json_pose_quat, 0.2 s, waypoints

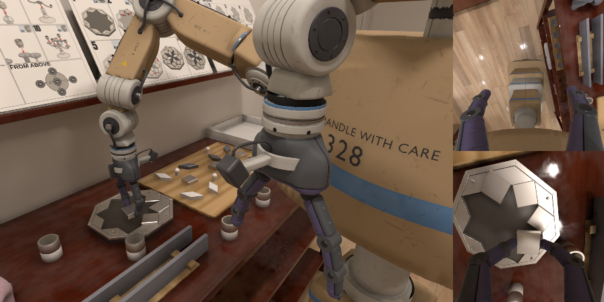R 277 -518 828, -1 0 -100, -3 100 0, 37, tips 0 -27 146, 0 26 147. L 283 -32 1032, 0 0 -100, 0 -100 0, 126, tips 0 75 146, 0 -74 147. Base. Camera 513 140 1276, -59 -70 -40, -77 64 1
{"right": {"position": [0.277, -0.518, 0.828], "rotation": [0.003, 0.014, -1.000, 0.000], "gripper": 0.037, "thumb": [0.000, -0.027, 0.146], "index": [0.000, 0.026, 0.147]}, "left": {"position": [0.283, -0.032, 1.032], "rotation": [0.001, -1.000, 0.000, 0.000], "gripper": 0.126, "thumb": [0.000, 0.075, 0.146], "index": [0.000, -0.074, 0.147]}, "base": [0.000, 0.000, 0.000]}

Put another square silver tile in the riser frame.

{"right": {"position": [0.291, -0.512, 0.822], "rotation": [0.000, 0.097, -0.995, 0.001], "gripper": 0.022, "thumb": [0.000, -0.020, 0.144], "index": [0.000, 0.017, 0.144]}, "left": {"position": [0.284, -0.032, 1.032], "rotation": [0.002, -1.000, 0.000, 0.001]}}
